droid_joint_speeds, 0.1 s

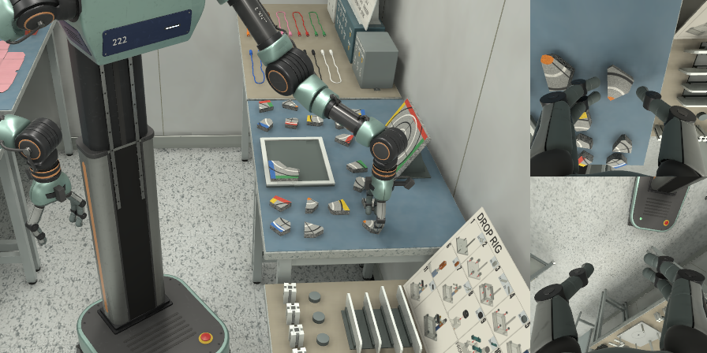R joints -40 54 137 40 -84 -65, 236 -320 164, 0 2 -100, -19 98 2, 70, tips 0 -44 146, 12 43 147, -12 43 147. L joints 29 17 48 14 -79 131, 538 399 37, -2 1 -100, 78 -62 -2, 50, tips 0 34 145, 12 -33 147, -12 -34 147. Torso joints 929. Base. Camera 1343 -677 1111, -61 53 -59, 63 78 4

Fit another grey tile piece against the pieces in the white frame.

[-0.01, 0.01, 0.00, 0.00, 0.01, 0.01, 0.44, 0.000, 0.000, 0.000, 0.000, 0.000, 0.000, 0.000, 0.000, 0.000, 0.08, -0.02, -0.25, -0.02, 0.17, -0.04, 0.60, 0.000, 0.000, 0.000, 0.000, 0.000, 0.000, 0.000, 0.000, 0.000, 0.000, 0.000, 0.000, 0.00]
